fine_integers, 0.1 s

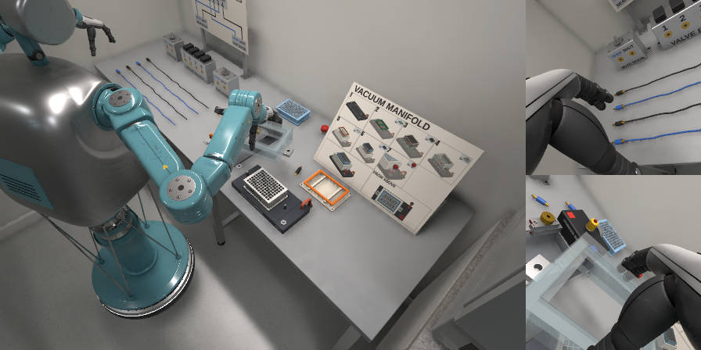R 298 -511 973, 0 0 -100, 99 -13 0, 96, tips 15 -13 122, 22 113 119, 5 112 124. L 528 280 1014, 0 0 -100, -100 0 0, 96, tips 15 12 123, 21 -106 124, 4 -106 125. Base. Camera -374 -780 1636, 60 24 -77, 36 -93 -1
29834,-51077,97250,23561,20699,-3,9600,1493,-1343,12155,2150,11338,11921,492,11220,12351,52814,27986,101418,-22207,22192,-17,9600,1518,1197,12310,2120,-10566,12424,408,-10620,12529,0,0,0

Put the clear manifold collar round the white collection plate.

30009,-51018,97358,23564,20704,-24,9600,1292,1056,12455,2091,9137,12517,542,9212,12608,52969,28039,101298,-22222,22205,7,9600,1519,1197,12310,2120,-10567,12424,408,-10620,12529,2239,806,-872
